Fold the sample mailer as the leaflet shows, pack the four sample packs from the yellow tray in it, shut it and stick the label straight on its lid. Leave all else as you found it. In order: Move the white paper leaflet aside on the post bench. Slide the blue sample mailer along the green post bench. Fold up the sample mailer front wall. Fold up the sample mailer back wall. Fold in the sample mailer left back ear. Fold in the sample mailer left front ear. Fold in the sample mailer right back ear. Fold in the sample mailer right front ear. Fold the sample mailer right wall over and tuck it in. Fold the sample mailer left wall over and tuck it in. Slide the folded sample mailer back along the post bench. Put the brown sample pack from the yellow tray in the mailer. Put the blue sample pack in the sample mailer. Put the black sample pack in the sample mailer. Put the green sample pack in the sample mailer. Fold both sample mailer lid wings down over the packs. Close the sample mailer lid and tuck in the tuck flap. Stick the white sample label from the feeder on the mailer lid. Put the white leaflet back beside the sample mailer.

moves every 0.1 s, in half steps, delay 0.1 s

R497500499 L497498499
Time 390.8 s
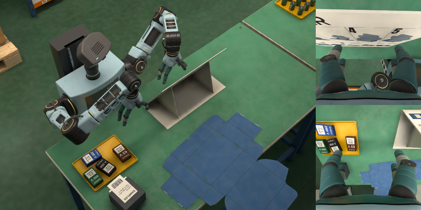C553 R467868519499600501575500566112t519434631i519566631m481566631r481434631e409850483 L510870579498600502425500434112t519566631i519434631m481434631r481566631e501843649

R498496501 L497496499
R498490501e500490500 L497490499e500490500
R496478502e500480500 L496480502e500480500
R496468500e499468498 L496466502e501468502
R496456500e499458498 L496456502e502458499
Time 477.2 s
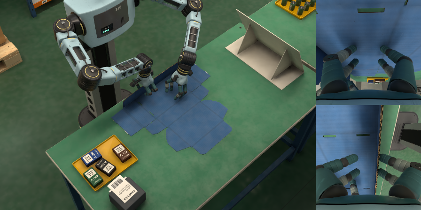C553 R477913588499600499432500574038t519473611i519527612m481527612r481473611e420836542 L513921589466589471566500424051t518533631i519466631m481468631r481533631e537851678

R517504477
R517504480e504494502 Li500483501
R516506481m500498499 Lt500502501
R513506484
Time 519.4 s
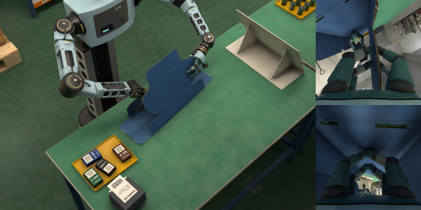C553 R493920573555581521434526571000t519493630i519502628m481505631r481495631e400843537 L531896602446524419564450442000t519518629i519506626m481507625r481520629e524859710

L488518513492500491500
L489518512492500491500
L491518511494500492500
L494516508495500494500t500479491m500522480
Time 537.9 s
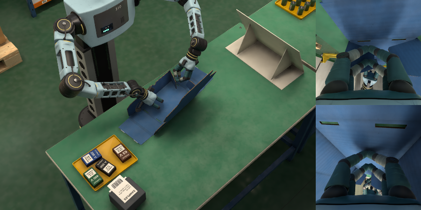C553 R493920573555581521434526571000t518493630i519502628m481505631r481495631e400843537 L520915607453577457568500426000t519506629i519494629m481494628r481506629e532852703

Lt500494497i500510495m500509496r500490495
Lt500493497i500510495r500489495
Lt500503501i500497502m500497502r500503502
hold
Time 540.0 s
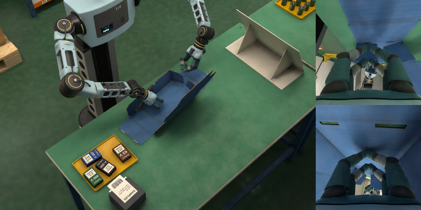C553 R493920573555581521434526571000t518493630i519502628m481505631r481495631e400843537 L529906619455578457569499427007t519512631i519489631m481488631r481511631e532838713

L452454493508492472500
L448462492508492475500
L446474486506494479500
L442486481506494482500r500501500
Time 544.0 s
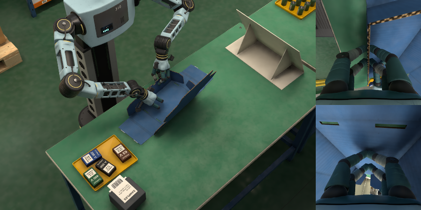C553 R493920573555581521434526571000t518493630i519502628m481505631r481495631e400843537 L496914603492592461572478435000t519507631i519490631m481491631r481507632e528863694

L503506495505500506500t500481487i500534478m500533478r500467476
L503504495507500505500t500477485i500537473m500537472r500463471
L505504493507500505500t500478486r500463471
L505504493507500505500
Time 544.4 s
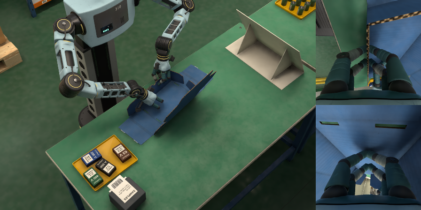C553 R493920573555581521434526571000t518493630i519502628m481505631r481495631e400843537 L497914603489593464573483434000t519505629i519493630m481493630r481505631e528863693

L505504493506500508500m500536473
L503506495506500508500
L503506495505500506500
L503506495505500503500
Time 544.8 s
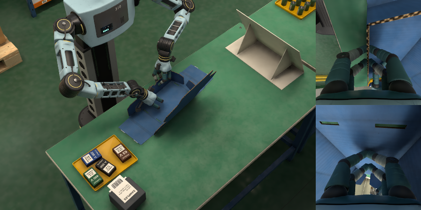C553 R493920573555581521434526571000t518493630i519502628m481505631r481495631e400843537 L497914602485593467574488433000t519505629i519493630m481493631r481505631e528863692

L503506495504500502500
hold
hold
hold
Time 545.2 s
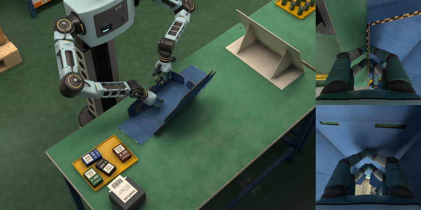C553 R493920573555581521434526571000t518493630i519502628m481505631r481495631e400843537 L497914602484593468574490433000t519505629i519493630m481493630r481505631e528863691

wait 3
R500498494
R501480489
R497466479503502500500
R491460471506502498500i500467474
R480466462509504498500 Lt500479487r500463470
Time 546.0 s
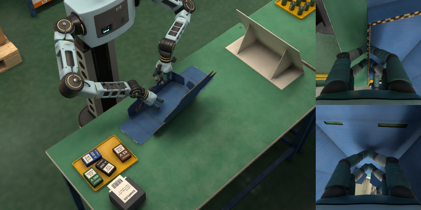C553 R493917570554581521435525572000t519494630i519504629m481505631r481495631e398840536 L498914601484593468574490433000t519505629i519493630m481493630r481505631e529863691

R473476452510506497500 L497504503
R470480447510506497500 L498504501
R469482445510506497500
R469482445512506498500 L498506501
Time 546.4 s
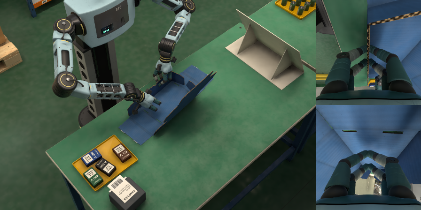C553 R489912562557579524438522575000t519494630i519504629m481505631r481495631e390837534 L497914601484593468574490433000t519505629i519493630m481493631r481505631e529863691

R469482445512506498500
R470482444512506498500
R471484448509506498500
R480488462506504498500
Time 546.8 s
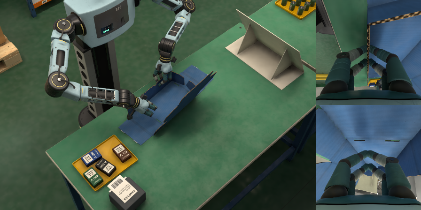C553 R484909553558577527441517578000t519494630i519504629m481505631r481495631e382837534 L497914602484593468574490433000t519505629i519493630m481493631r481505631e529863691

hold
hold
hold
hold
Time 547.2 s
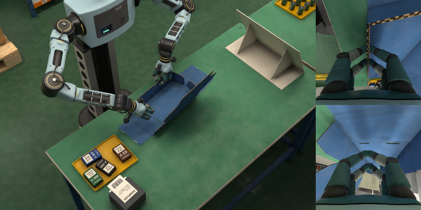C553 R482908549559576528442516580000t519494630i519504629m481505631r481495631e380837534 L497914602484593468574490433000t519505629i519493630m481493631r481505631e529863691

hold
hold
R501500502
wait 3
R491502484504502499500t500524485i500467475m500463471r500536471 Lt500480488
R482502463509504498500t500513492i500479486m500476483r500524483
R476502447512506498500t500491500i500506499m500504497r500496497
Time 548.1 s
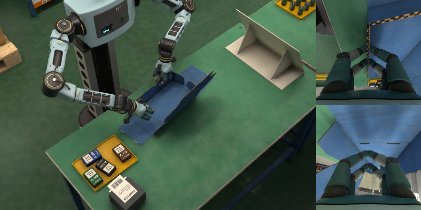C553 R482908547560575529442515580000t518494630i519504629m481505631r481495631e379838535 L497914602484593468574490433000t519505629i519493630m481493631r481505631e529863691

R472502442512506498500t500475501i500527502m500525500r500474500e478510505
R475504443513508497500i500529502m500527501r500472501
R476504441512508495500t500481501m500524501
R478504443512508495500
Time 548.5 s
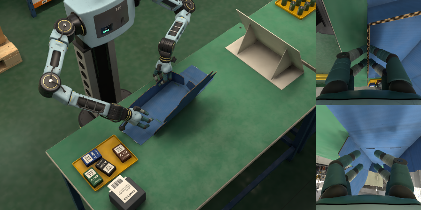C553 R477909537562572532446510584041t519471631i519528631m481528631r481472631e376840536 L497914602484593468574490433000t519505629i519493630m481493631r481505631e529863691

R483502446510506497500t500496500
R501502455512506498500m500502500 L500504500
R518500466512506498500
R539498478512508498500
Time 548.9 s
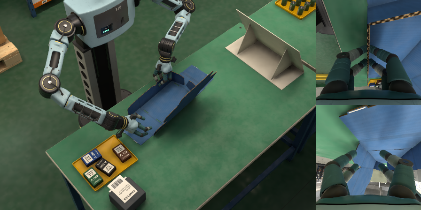C553 R477909528564568535449505586049t519467631i519533631m481533631r481467631e377843536 L497914601484593468574490433000t519505629i519493630m481493631r481505631e529863691

R549500487510508497500 L498506501
R551506498507506496500
R547516509504504499500
R541526520 L498504501
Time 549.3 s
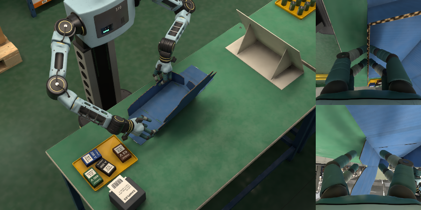C553 R485910527567565536452501588049t519467631i519533631m481533631r481467631e385846537 L497914601484593468574490433000t519505629i519493630m481493631r481505631e529863691

R537534528
R536538533500502500500
R533538532e528536518
R522526523
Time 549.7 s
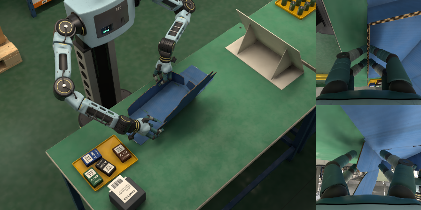C553 R491916532567565536452500588049t519467631i519533631m481533631r481467631e391851539 L497914601484593468574490433000t519505629i519493630m481493631r481505631e529863691

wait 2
R498500501
hold
L498506501
R495498504
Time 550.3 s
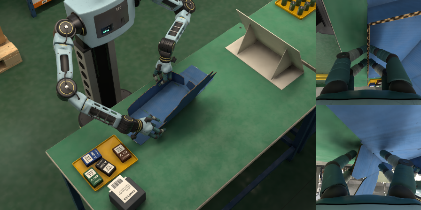C553 R493918534567565536453500588049t519467631i519533631m481533631r481467631e392853540 L497914601484593468574490433000t519505629i519493630m481493631r481505631e529863691

R488496510
R480494517
R474494519500498500500 L498504501
R472494519 Lt500481489r500463469
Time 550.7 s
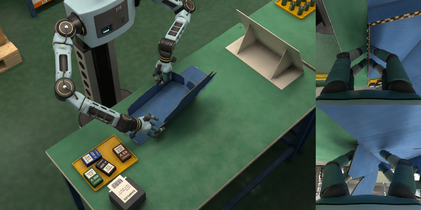C553 R490917536567565535453500588049t519467631i519533631m481533631r481467631e388852539 L497914602484593468574490433000t519505629i519493630m481493631r481505631e529863691

R473494518500496500500
R474492519
R477492522500496500500
R478492524502496499500
